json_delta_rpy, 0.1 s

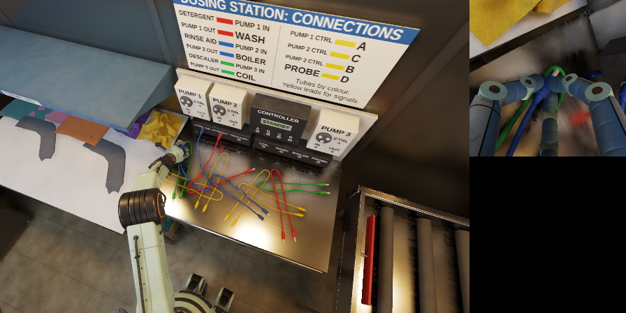R 645 363 920, 78 16 -61, 47 -80 38, 10, tips 0 -14 146, 9 5 144, -11 10 146. Base. Camera 199 -141 1909, 44 20 -88, 38 -93 -2

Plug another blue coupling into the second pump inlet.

{"arm": {"position": {"x": -0.2, "y": -1.2, "z": 6.2}, "rotation": {"roll": 0.9, "pitch": 1.4, "yaw": -0.9}, "grip": 0.00, "index": {"index_x": 2.3, "index_y": 1.1, "index_z": 1.2}, "middle": {"middle_x": -2.6, "middle_y": 1.3, "middle_z": 1.4}}}
